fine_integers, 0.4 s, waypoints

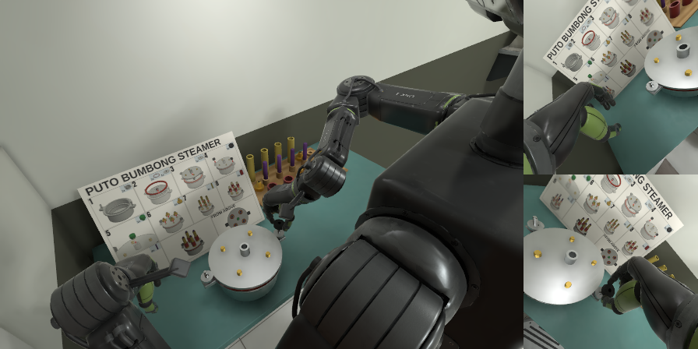R 346 44 946, 1 0 -100, 99 16 1, 14, tips 14 26 124, 15 65 125, 6 44 63, -10 43 56, -22 42 51. L 370 367 971, 0 0 -100, -93 36 0, 36, tips 15 -21 124, 24 -72 125, 7 -72 125, -10 -40 66, -21 -39 60. Base. Camera 11 356 1470, 61 -49 -62, -66 -75 -6
34623,4398,94631,20379,23854,50,1369,1447,2626,12426,1538,6540,12530,644,4450,6299,-1030,4307,5619,-2225,4208,5092,37033,36672,97074,17768,-25866,19,3591,1482,-2128,12400,2402,-7234,12472,671,-7203,12500,-969,-4049,6614,-2089,-3880,5997,0,0,0

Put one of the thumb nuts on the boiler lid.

34655,4439,94645,20379,23854,46,20,1547,3230,12325,1626,5941,12429,644,4450,6511,-1030,4207,5719,-2125,4108,5192,36996,36631,97115,17769,-25868,18,3560,1501,-2085,12391,2400,-7239,12470,673,-7198,12504,-971,-4053,6624,-2070,-3879,6002,38,55,5
